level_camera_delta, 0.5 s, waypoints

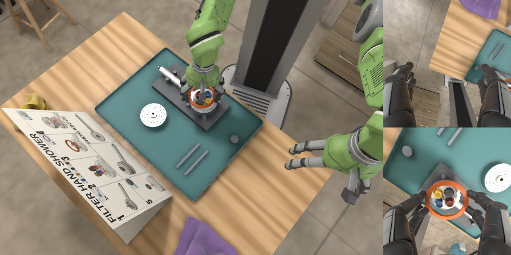R 23 773 432, 0 100 -2, -100 0 0, 76, tips 19 -47 147, 18 45 147, -18 45 147, -18 -46 146. L 280 592 145, 0 100 0, -93 0 37, 126, tips 18 74 147, 18 -74 147, -18 -74 147, -18 74 147. Base. Camera 887, -1 92 38, 100 1 0

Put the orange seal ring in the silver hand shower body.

R504535511502497499485t500507500i500484499m500485499r500519498 L499501499500500500500 B500500500
